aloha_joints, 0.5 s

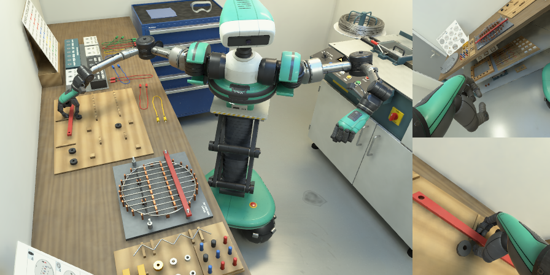R joints 96 117 -95 84 70 -52 38, 272 -783 23, 1 0 -100, 47 -88 0, 28, tips 15 26 124, 23 68 125, 6 68 125, -10 40 66, -21 39 59. L joints 74 112 -54 112 129 -71 -46, 370 421 164, 1 0 -100, -68 73 -1, 5, tips 18 -32 106, 18 -61 108, 6 -44 74, -10 -41 66, -22 -39 59. Torso joints 217. Base. Camera 1446 130 965, -76 -16 -63, -22 98 1
[1.297, 1.952, -0.946, 1.952, 2.256, -1.239, -0.804, 0.05, 0.018, -0.032, 0.106, 0.018, -0.061, 0.108, 0.006, -0.044, 0.074, -0.010, -0.041, 0.066, -0.022, -0.039, 0.059, 1.680, 2.034, -1.650, 1.463, 1.224, -0.899, 0.668, 0.29, 0.015, 0.026, 0.124, 0.023, 0.068, 0.125, 0.006, 0.068, 0.125, -0.010, 0.040, 0.066, -0.021, 0.039, 0.059, 0.217, 0.000, 0.000, 0.000]

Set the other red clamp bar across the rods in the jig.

[1.297, 1.951, -0.946, 1.952, 2.256, -1.239, -0.803, 0.06, 0.018, -0.032, 0.106, 0.018, -0.061, 0.108, 0.006, -0.043, 0.074, -0.010, -0.040, 0.065, -0.021, -0.040, 0.058, 1.679, 2.039, -1.642, 1.468, 1.225, -0.906, 0.666, 0.16, 0.015, 0.032, 0.124, 0.023, 0.061, 0.125, 0.006, 0.060, 0.125, -0.009, 0.040, 0.066, -0.021, 0.039, 0.060, 0.217, 0.000, 0.000, 0.000]
